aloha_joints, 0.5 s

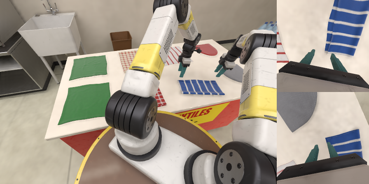R joints -9 71 -18 45 14 56 60, 841 -97 75, 17 8 -98, -88 -44 -19, 36. L joints 5 55 10 78 -23 50 -47, 711 142 70, 0 0 -100, -89 -45 0, 64. Camera -66 42 650, 57 35 -75, 52 -85 0
[0.089, 0.967, 0.182, 1.354, -0.407, 0.868, -0.820, 0.58, -0.158, 1.237, -0.306, 0.790, 0.243, 0.971, 1.046, 0.33]

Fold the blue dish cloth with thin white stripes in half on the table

[0.072, 0.844, 0.196, 1.441, -0.387, 0.912, -0.799, 0.64, -0.181, 1.084, -0.313, 0.953, 0.232, 0.969, 1.026, 0.64]
